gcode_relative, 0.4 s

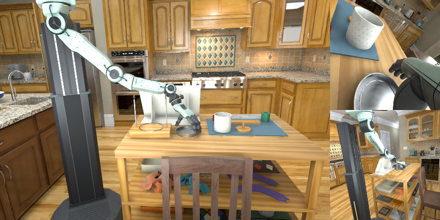R 420 630 25, 0 0 -100, 93 36 0, 115, tips 19 -33 136, 27 144 137, 5 145 138, -16 146 132. Base. Camera 1511 37 496, -89 37 -27, 39 92 -3

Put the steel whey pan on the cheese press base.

G91 G1 X-1.4 Y0.3 Z-8.3
M100 (thumb) 0.0 7.0 4.0
M100 (index) -0.1 -8.3 6.1
M100 (middle) 0.0 -9.0 6.1
M100 (ring) 0.1 -10.5 7.9
